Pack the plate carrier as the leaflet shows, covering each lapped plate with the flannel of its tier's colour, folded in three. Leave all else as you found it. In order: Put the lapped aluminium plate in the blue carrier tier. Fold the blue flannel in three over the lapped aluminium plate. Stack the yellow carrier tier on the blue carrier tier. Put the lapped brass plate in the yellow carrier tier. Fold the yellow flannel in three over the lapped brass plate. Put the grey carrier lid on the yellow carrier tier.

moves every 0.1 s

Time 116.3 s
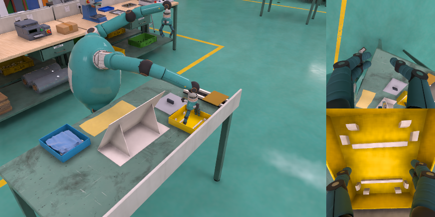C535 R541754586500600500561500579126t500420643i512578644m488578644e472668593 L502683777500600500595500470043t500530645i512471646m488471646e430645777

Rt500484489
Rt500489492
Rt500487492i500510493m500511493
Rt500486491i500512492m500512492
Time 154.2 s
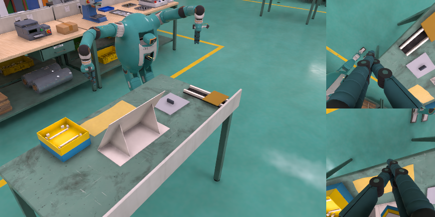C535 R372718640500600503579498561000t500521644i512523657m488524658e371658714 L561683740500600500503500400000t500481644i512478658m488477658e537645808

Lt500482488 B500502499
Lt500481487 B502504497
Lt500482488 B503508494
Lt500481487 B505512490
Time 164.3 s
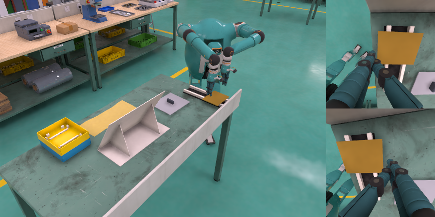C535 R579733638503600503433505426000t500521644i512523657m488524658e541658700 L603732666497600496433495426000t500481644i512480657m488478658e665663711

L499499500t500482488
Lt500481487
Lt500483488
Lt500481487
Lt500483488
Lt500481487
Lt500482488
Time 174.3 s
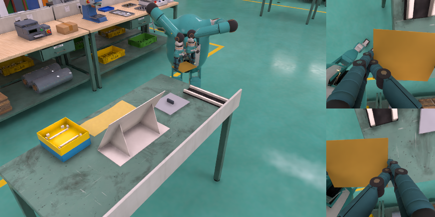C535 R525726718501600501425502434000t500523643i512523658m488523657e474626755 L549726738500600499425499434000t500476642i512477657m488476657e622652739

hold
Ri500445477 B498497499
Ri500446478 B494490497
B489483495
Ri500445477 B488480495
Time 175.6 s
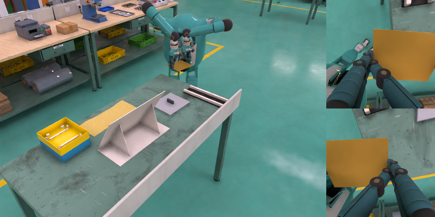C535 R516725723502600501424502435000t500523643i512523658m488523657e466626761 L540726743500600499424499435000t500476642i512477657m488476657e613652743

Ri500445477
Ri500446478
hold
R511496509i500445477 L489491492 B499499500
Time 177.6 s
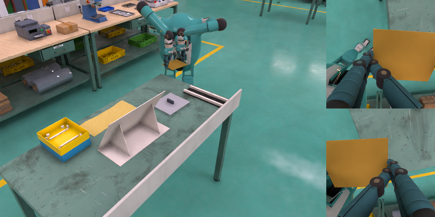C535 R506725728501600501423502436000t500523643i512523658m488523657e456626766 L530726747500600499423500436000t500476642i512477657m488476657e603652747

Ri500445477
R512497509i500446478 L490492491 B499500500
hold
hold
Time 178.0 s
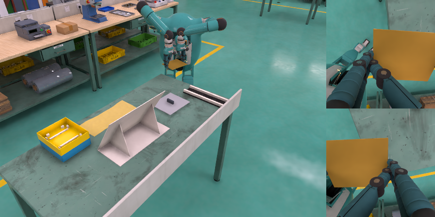C535 R506725728501600500423501436000t500523643i512523658m488523657e456626767 L530726748500600499423499436000t500476642i512477657m488477657e603651747

hold
Ri500445477
Ri500446478
hold
Ri500445477
Ri500446478
hold
Ri500445477
R512496509i500446478 L490491492
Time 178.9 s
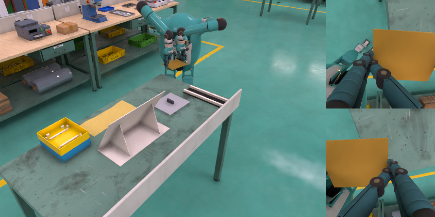C535 R506725728501600500423501436000t500523643i512523658m488523657e456626767 L530725748500600499423499436000t500476642i512477657m488477657e603651747

B499497500
Ri500445477 B497491499
Ri500446478 B495486498
L487493492496499504500 B495488498
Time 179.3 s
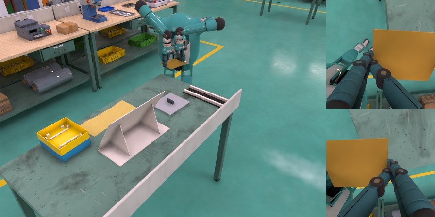C535 R502724730501600500423501436000t500523643i512523658m488523657e452625768 L526725749500600499423499436000t500476642i512477657m488477657e600651748

Ri500445477
Ri500446478
L494494490497500505500
Ri500445477
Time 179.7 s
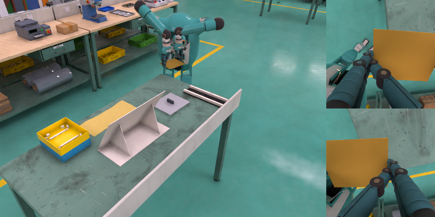C535 R502724730501600500423501436000t500523643i512523658m488523657e451625769 L526725749499600498423499436000t500476642i512477657m488476657e598651749

Ri500446478
hold
Ri500445477
Ri500446478
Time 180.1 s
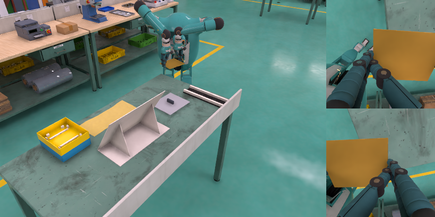C535 R501724730501600500423501436000t500523643i512523658m488523657e451625769 L525725750500600498423499436000t500476642i512477657m488476657e598651749

hold
Ri500445477
R511496509i500446478 L489491492
hold
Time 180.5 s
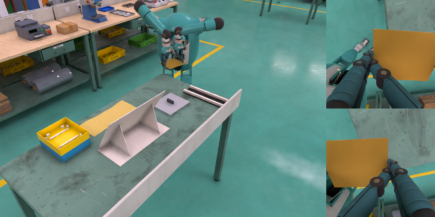C535 R501724730501600500423501436000t500523643i512523658m488523657e451625769 L525725750500600498423499436000t500476642i512477657m488477657e598651749

Ri500445477 L490492491
Ri500446478
hold
Ri500445477
Ri500446478
hold
Ri500445477
Ri500446478
hold
Ri500445477
Ri500446478
hold
Ri500445477
Ri500446478
hold
R512496509501499497500i500445477 L490491492496500504500
Ri500446478
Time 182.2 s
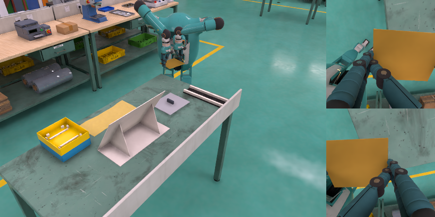C535 R501723730501600500423501436000t500523643i512523658m488523657e450625770 L525724750500600498423498437000t500476642i512477657m488477657e598651749

hold
Ri500445477
Ri500446478
hold
Ri500445477
Ri500446478
hold
Ri500445477
Ri500446478
hold
Ri500445477
R512496509i500446478 L489492491
hold
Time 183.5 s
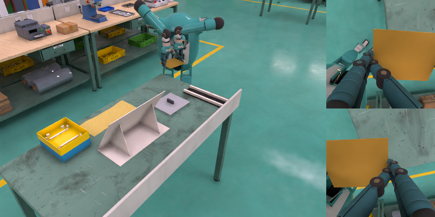C535 R501723730501600499423501436000t500523643i512523658m488523657e450625770 L525724750500600498423498437000t500476642i512477657m488476657e598650749

Ri500445477
Ri500446478 L490493492
hold
Ri500445477
Ri500446478
hold
Ri500445477
Ri500446478
hold
Ri500445477
Ri500446478
R512496509 L490491491496499504500
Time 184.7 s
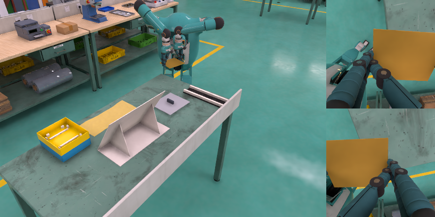C535 R501723730501600499423501436000t500523643i512523658m488523657e450625770 L525724750500600498423498437000t500476642i512477657m488476657e598650749

Ri500445477 B499498503
Ri500446478 B498495508
B497492513
Ri500445477 B497490517
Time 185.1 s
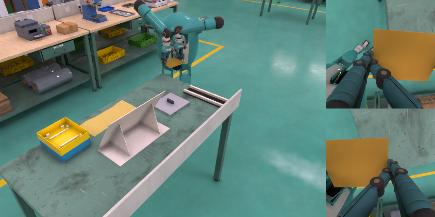C535 R502722731501600499425501434000t500523643i512523658m488523657e450624769 L525723751500600497425498434000t500476642i512477657m488476657e598650751

R511498509i500446478 B496487521
B495484526
Ri500445477 Li499551480 B493481531
Ri500446478 Li499551480 B493478535
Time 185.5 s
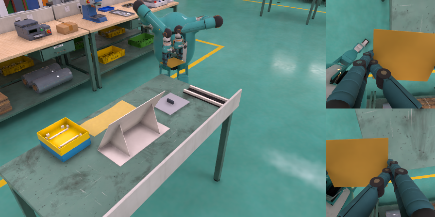C535 R503722731501600500430501428000t500523643i512523658m488523657e448624766 L525723753500600497430498428000t500476642i512477657m488476657e598650759

L489493492496500504500i499551480 B492476539
R511498510502499497500i500445477 Li499551480 B492473543
Ri500446478 Li499551480 B491472546
L491493489i499551480 B490470549
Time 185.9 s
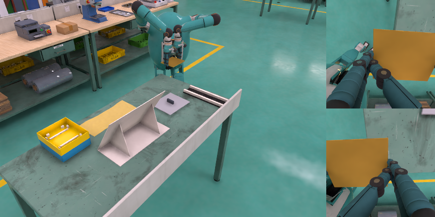C535 R505722732501600500440500420000t500523643i512523658m488523657e447624760 L524723757500600497440498420000t500476642i512477657m488476657e595650772

R509498511i500445477 Li499551480 B490468553
Ri500446478 Li499551480 B490465556
Li499551480 B489464557
Ri500445477 Li499551480 B489462560
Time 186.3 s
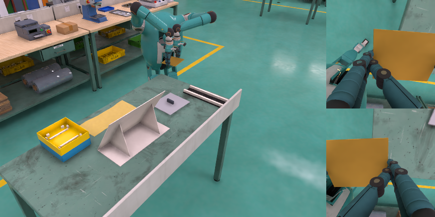C535 R507722735501600500455500411000t500523643i512523658m488523657e445624752 L522723762501600497454498411000t500476642i512477657m488476657e590650789

Ri500446478 Li499551480 B489462562
Li499551480 B488460564
Ri500445477 Li499551480 B488460565
Ri500446478 Li499551480 B488459567
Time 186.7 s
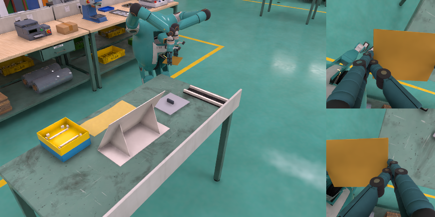C535 R510722738501600500473500404000t500523643i512523658m488523657e445624743 L519723767502600497472498404000t500476642i512477657m488476657e581650806

Li499551480 B488459566
Ri500445477 Li499551480 B488459566
Ri500446478 Li499551480 B488459566
Li499551480 B488459566
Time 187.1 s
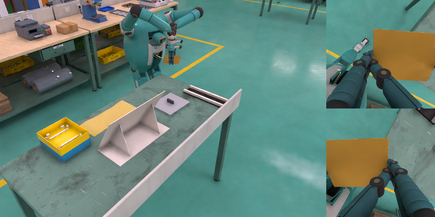C535 R512722741501600500492500400000t500523643i512523658m488523657e447624734 L515723772502600497492498400000t500476642i512477657m488476657e568650822

Ri500445477 Li499551480 B488460565
Ri500446478 Li499551480 B488461563
Li499551480 B488461562
Ri500445477 Li499551480 B489462561
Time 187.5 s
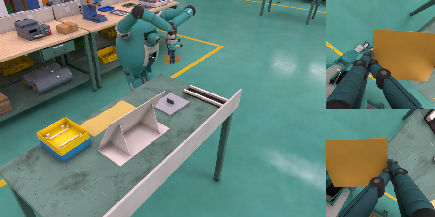C535 R513722745501600501511500401000t500523643i512523658m488523657e451624725 L510723775503600498511498401000t500476642i512477657m488476657e552650835

Ri500446478 Li499551480 B489464558
Li499551480 B489466555
Ri500445477 Li499551480 B490467553
Ri500446478 Li499551480 B491469550
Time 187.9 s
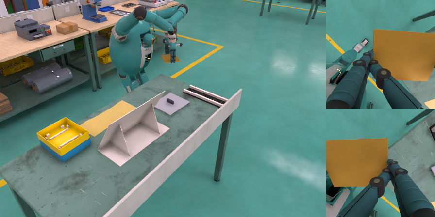C535 R513722748501600501527500404000t500523643i512523658m488523657e455624718 L505723778503600498527498404000t500476642i512477657m488476657e537650844

Li499551480 B491472546
Ri500445477 Li499551480 B491474543
Ri500446478 Li499551480 B492476539
Li499551480 B493478536
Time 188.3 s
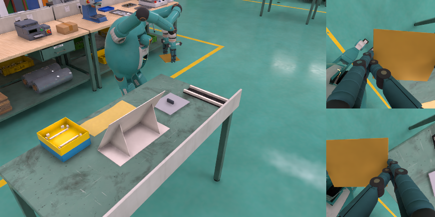C535 R513722750501600501539500408000t500523643i512523658m488523657e460624714 L501723779503600499539498408000t500476642i512477657m488476657e524650849

Ri500445477 Li499551480 B494481531
Ri500446478 Li499551480 B495484527
Li499551480 B495486522
Ri500445477 Li499551480 B496489518
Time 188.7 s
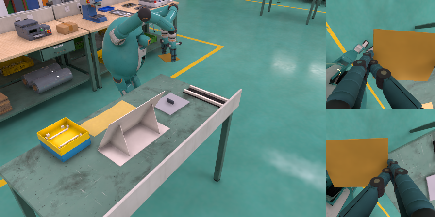C535 R513722752501600501546501411000t500523643i512523658m488523657e463624711 L499723779503600499546498411000t500476642i512477657m488476657e516650851

Ri500446478 Li499551480 B497492513
Li499551480 B498495508
Ri500445477 Li499551480
Ri500446478 Li499551480
